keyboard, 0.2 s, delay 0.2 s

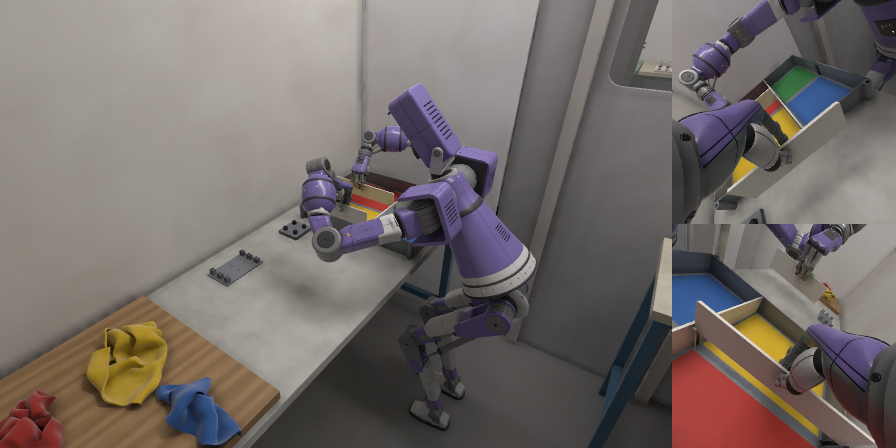R 99 853 1712, -1 100 -7, -47 -7 -88, 0, tips 15 39 124, 22 53 126, 4 52 124, -12 48 121. L 11 777 1384, 0 100 0, -71 0 -70, 0, tips 13 -38 124, 20 -52 125, 2 -50 125, -14 -49 122. Base. Camera 1760, -1 52 85, 100 2 0

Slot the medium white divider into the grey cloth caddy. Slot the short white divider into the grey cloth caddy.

-
